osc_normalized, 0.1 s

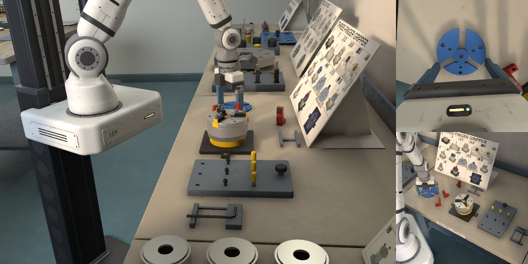R 326 340 13, 0 0 -100, 88 -48 0, 110. Base. Camera 981 -771 468, -53 75 -39, 83 56 -5

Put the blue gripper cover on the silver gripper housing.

[0.004, 0.010, -0.004, 0.000, 0.000, 0.000, -1.00, 0.000, 0.000, 0.000]
